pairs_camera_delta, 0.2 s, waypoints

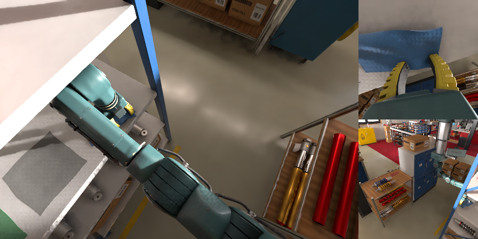R -212 -5 584, 0 36 93, 65 -71 28, 52. Base. Camera 1492, 0 -36 -93

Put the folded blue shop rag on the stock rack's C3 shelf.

position x=+2 y=+1 z=+3 rotation rx=-0.1 ry=+0.4 rz=+0.0 grip=-1 | base forward=+0 left=+0 turn_left=+0.0
